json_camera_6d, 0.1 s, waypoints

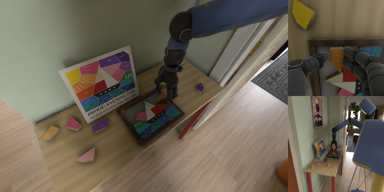R 100 -8 738, -7 60 80, 54 69 -47, 31, tips 0 -27 177, 15 26 178, -15 27 178. Base. Camera 629, 7 -60 -80
{"arm": {"position": [0.100, -0.008, 0.738], "rotation": [0.836, -0.402, 0.374, 0.545, 0.692, -0.473], "gripper": 0.031, "thumb": [0.000, -0.027, 0.177], "index": [0.015, 0.026, 0.178], "middle": [-0.015, 0.027, 0.178]}, "base": [0.000, 0.000, 0.000]}

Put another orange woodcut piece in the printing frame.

{"arm": {"position": [0.100, -0.005, 0.742], "rotation": [0.838, -0.400, 0.371, 0.542, 0.690, -0.480], "gripper": 0.017, "thumb": [0.000, -0.021, 0.175], "index": [0.015, 0.021, 0.177], "middle": [-0.015, 0.023, 0.177]}, "base": [0.000, 0.000, 0.000]}
